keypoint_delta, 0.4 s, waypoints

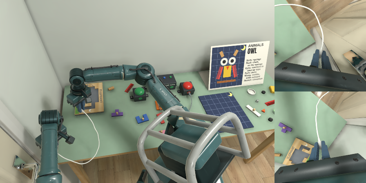R -273 795 564, -9 99 -11, -57 -15 -81, 10. L -349 785 347, -22 97 -11, -53 -22 -82, 10. Base. Camera 1735, 1 76 65, 100 -2 0

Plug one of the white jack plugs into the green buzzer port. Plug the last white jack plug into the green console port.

R500500500494498492506501508 L500500500505502508495498492 B497490471
